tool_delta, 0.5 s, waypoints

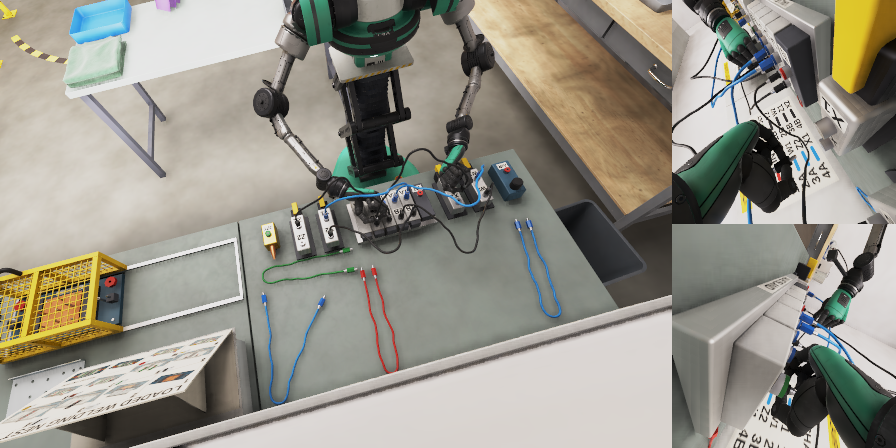R 49 913 467, 38 26 -89, 92 -2 38, 3, tips 20 33 107, 19 58 108, 7 45 63, -10 43 56, -22 42 51. L 312 865 536, 43 20 -88, 90 0 44, 3, tips 19 -33 107, 19 -56 108, 6 -45 63, -10 -43 56, -22 -42 51. Base. Camera 992, -8 89 45, 100 9 0

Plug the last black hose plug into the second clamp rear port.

R488500469500500500508t499495500i499507500m500498506r500498504l500498504 L500500500500500500497t501483491i504517487m500500500r500500500l500500500 B500500500
